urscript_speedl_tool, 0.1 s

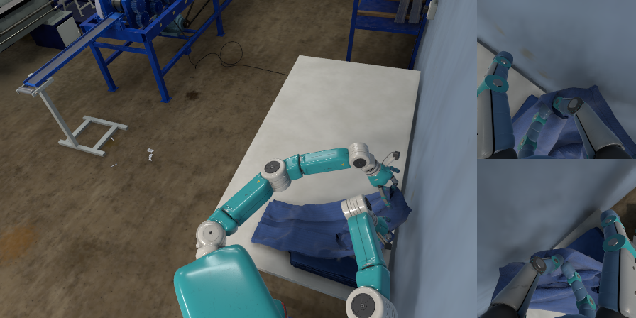R 358 1078 581, 52 86 -5, -77 49 42, 1, tips 0 3 121, 76 0 122, 0 17 121, -75 0 122. L 444 1074 784, 65 75 -13, 66 -63 -41, 0, tips 0 -2 121, 75 0 122, 0 -16 121, -75 0 122. Base. Camera 1425, -8 74 67, 99 11 0

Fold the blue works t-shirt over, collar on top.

speedl(in_tool([0.000, 0.000, 0.000, 0.00, 0.00, 0.00]), a=5) # right
rq_move(255) # right
set_thumb([0.000, 0.000, 0.000]) # right
set_index([0.000, 0.000, 0.000]) # right
set_middle([0.000, 0.000, 0.000]) # right
set_ring([0.000, 0.000, 0.000]) # right
speedl(in_tool([0.000, 0.000, 0.000, 0.00, 0.00, 0.00]), a=5) # left
rq_move(255) # left
set_thumb([0.000, 0.000, 0.000]) # left
set_index([0.000, 0.000, 0.000]) # left
set_middle([0.000, 0.000, 0.000]) # left
set_ring([0.000, 0.000, 0.000]) # left
set_base([0.000, 0.000, 0.00])
